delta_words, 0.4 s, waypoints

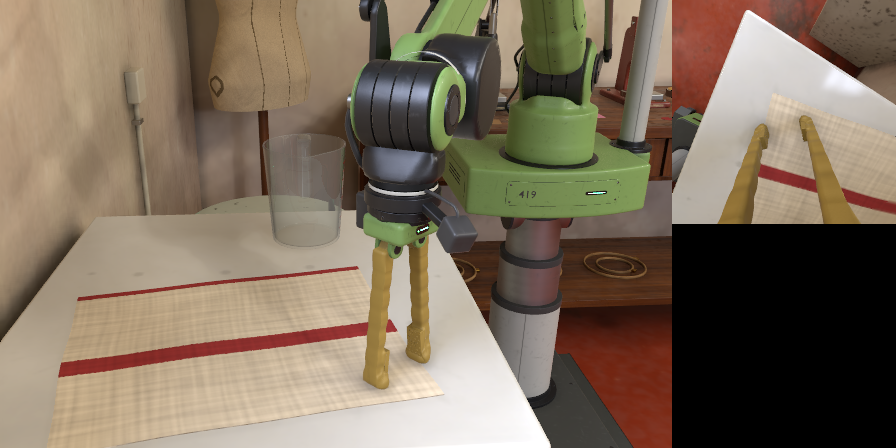R 60 375 583, 0 100 0, -71 0 -70, 48. Camera 1244, 0 37 93, 100 0 0

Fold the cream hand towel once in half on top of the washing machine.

R left 2 down 4 near 2 close 10
